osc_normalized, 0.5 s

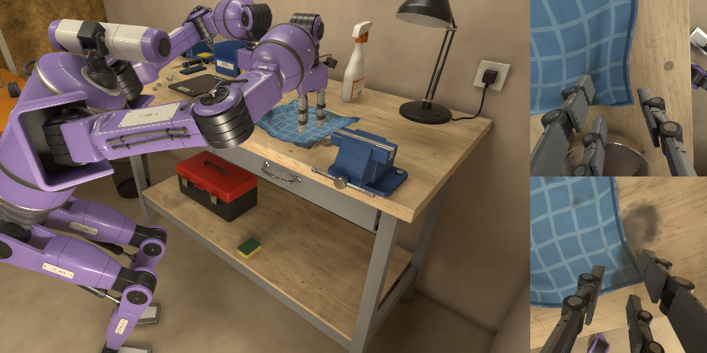R 690 4 982, 11 15 -98, 26 -96 -11, 32. L 554 158 974, -1 0 -100, -72 -70 0, 44. Camera 516 -917 1397, 5 83 -55, 100 -6 0

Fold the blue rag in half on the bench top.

[0.046, -0.017, 0.058, -0.117, -0.050, 0.541, 0.43, 0.000, 0.000, 0.000, 0.000, 0.000, 0.000, 0.31]
